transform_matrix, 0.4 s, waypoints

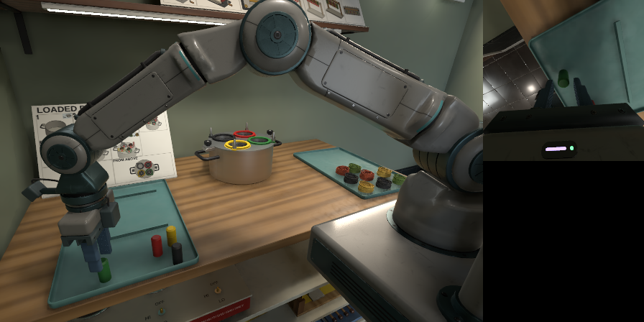R 323 599 942, 0 0 -100, 94 -35 0, 36. Base. Camera -141 531 1308, 83 -42 -38, -44 -90 2
matrix: 0.351 0.936 0.002 0.323 0.936 -0.351 -0.002 0.599 -0.001 0.003 -1.000 0.942; gripper: 0.036
base: 0.000 0.000 0.000

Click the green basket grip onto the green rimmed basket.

matrix: 0.351 0.936 0.003 0.323 0.936 -0.351 0.000 0.599 0.001 0.003 -1.000 0.921
base: 0.000 0.000 0.001
